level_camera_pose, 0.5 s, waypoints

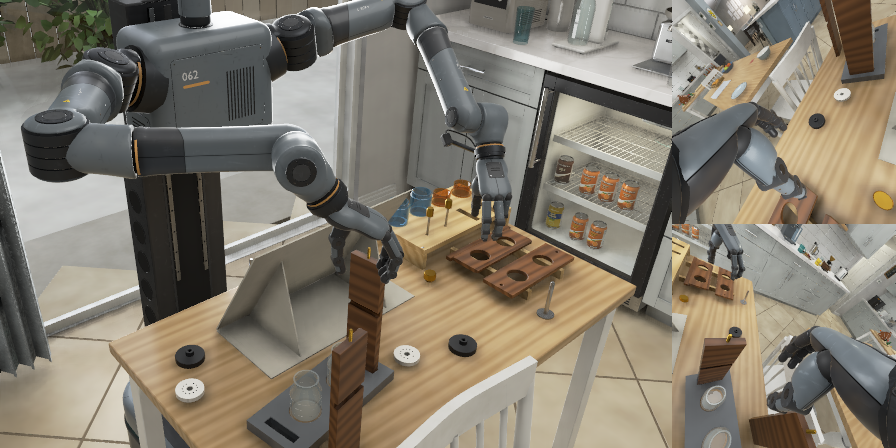R 62 610 903, 0 100 1, 100 0 9, 50, tips 17 13 124, 27 80 125, 6 80 124, -16 80 121. L 342 727 1257, 0 100 0, -14 0 99, 84, tips 16 4 124, 28 -96 125, 6 -97 124, -13 -40 66. Base. Camera 937, 2 51 86, 100 -3 0
R516652476500600501600500509050t500500500i500500500m500500500r500500500 L586682564500600500486500599084t500500500i500500500m500500500r500500500 B500500500

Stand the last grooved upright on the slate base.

R513652454500600501587500450050r500501500 Lm500501500
